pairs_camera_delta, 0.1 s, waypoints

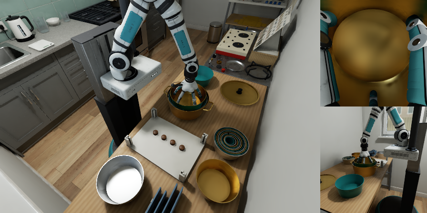R 178 -57 1053, 3 67 74, 73 -52 44, 158, tips 0 -96 140, 87 -28 147, 53 73 147, -54 73 148, -89 -29 147. Base. Camera 835, -3 -67 -74

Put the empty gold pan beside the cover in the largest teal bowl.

position x=+0 y=+18 z=+20 rotation rx=-0.2 ry=+0.2 rz=-0.4 thumb thumb_x=+0 thumb_y=-23 thumb_z=-14 index index_x=+34 index_y=-11 index_z=-27 middle middle_x=+21 middle_y=+31 middle_z=-27 ring ring_x=-21 ring_y=+29 ring_z=-27 little little_x=-31 little_y=-10 little_z=-26 | base forward=+0 left=-1 turn_left=+0.0
